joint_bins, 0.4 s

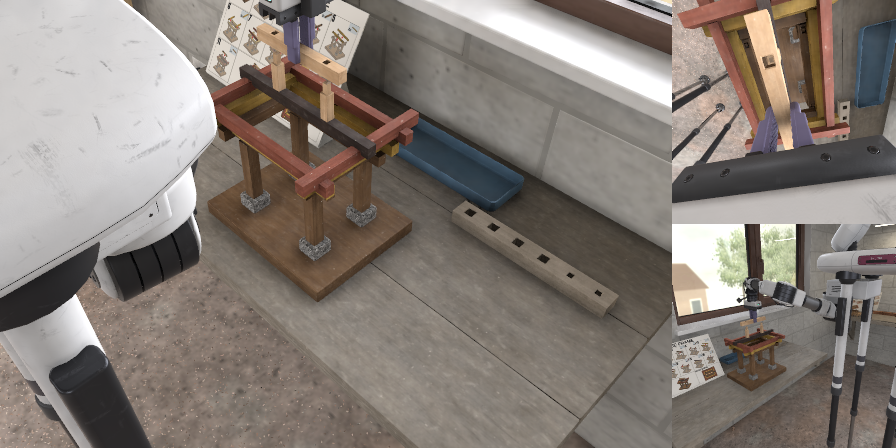R joints -83 111 83 103 69 92 68, 660 230 378, 0 0 -100, 100 1 0, 17. Torso joints 685. Base. Camera 73 -469 925, 48 51 -72, 72 -69 -1

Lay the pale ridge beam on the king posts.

128 127 129 129 129 127 127 0 128 128 128 128
